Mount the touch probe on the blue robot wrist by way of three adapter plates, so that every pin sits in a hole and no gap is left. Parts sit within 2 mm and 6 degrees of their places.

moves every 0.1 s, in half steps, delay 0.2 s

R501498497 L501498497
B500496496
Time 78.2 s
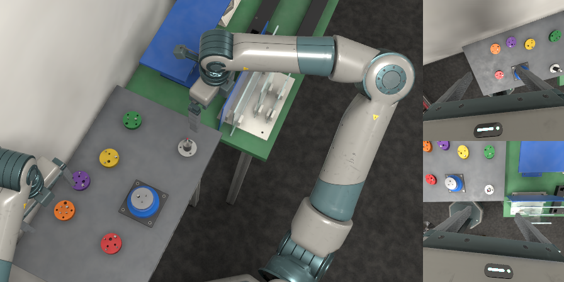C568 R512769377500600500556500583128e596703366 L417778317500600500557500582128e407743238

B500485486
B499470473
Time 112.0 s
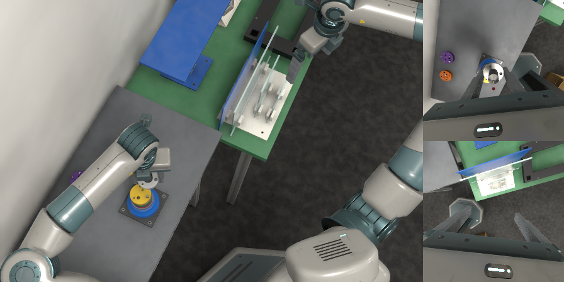C568 R577769410500600500575500566128e655703378 L470804339500600500600500503057e419749273

L493520488498516501500
hold
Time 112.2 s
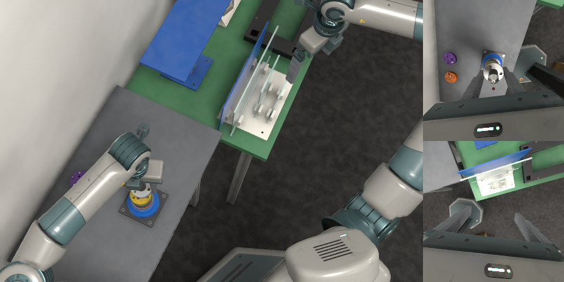C568 R576769410500600500575500566128e655703379 L467805334500600500599500489057e416751268

L501502497500504500500
hold
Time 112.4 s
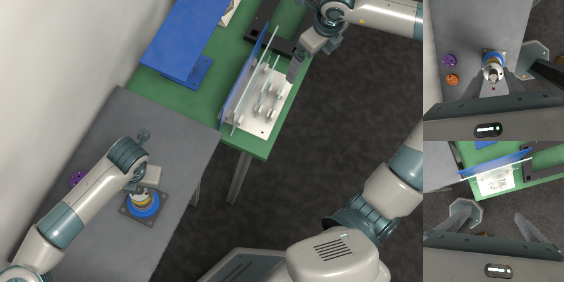C568 R576769410500600500575500566128e655703379 L466807333500600499599500483057e416753267

hold
hold
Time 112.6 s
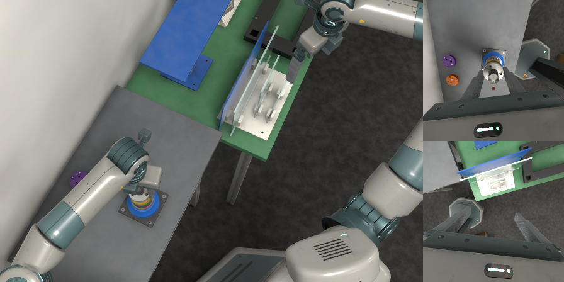C568 R577769410500600500575500566128e655703379 L466808333500600499598500482057e416753267

L499504498
L501508497
L501512497
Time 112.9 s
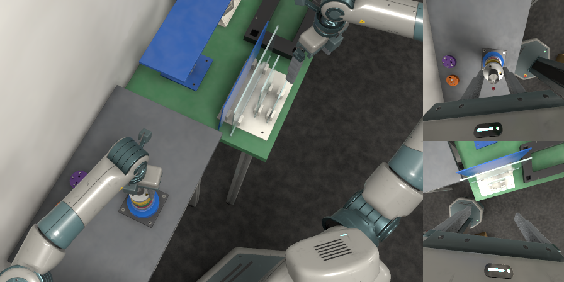C568 R577769410500600500575500566128e655703379 L466808333500600499598500482057e416753267

L501512497
L498512496
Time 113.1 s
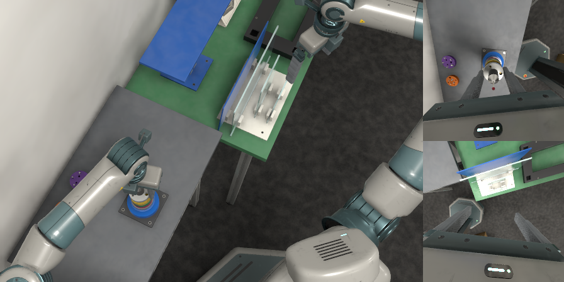C568 R577769410500600500575500566128e655703379 L466809333500600499598500482057e416754267

L498512496
L498512496
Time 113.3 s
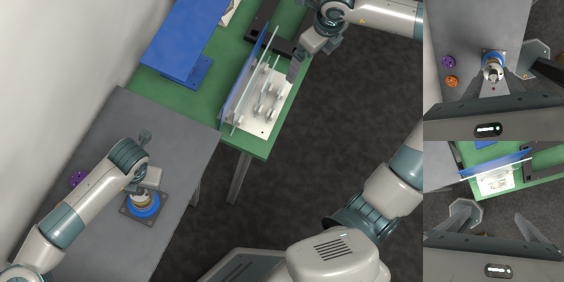C568 R577769410500600500575500566128e655703379 L466810333500600499598500482057e416754267

L499512498
L499512498
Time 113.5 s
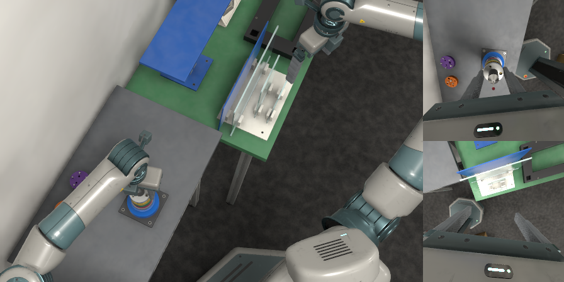C568 R577769410500600500575500566128e655703379 L466811333500600499598500482057e415755267

L499510498
L499506498
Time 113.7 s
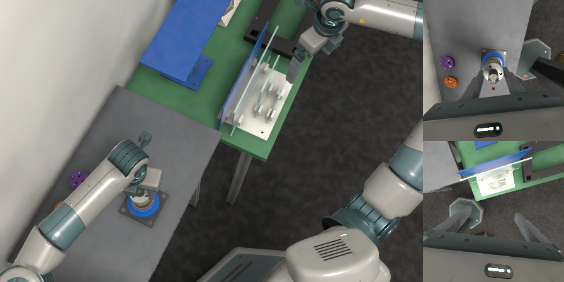C568 R577769410500600500575500566128e655703379 L466812333500600499598500482057e415756267

hold
hold
